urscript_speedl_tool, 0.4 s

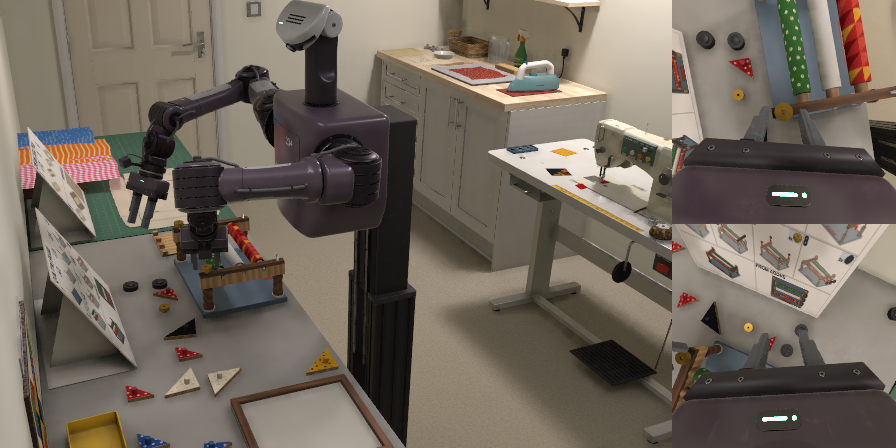R -506 784 1758, -26 91 -34, -80 0 60, 42. L -313 844 1637, -8 89 45, 99 0 17, 42. Base. Camera 997, 1 41 91, 100 -1 0

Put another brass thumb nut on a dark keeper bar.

speedl(in_tool([0.000, 0.000, 0.000, 0.00, 0.00, 0.00]), a=5) # right
rq_move(157) # right
speedl(in_tool([-0.142, 0.029, -0.092, 0.12, -0.03, -0.24]), a=5) # left
rq_move(157) # left
set_base([0.000, 0.000, 0.000])
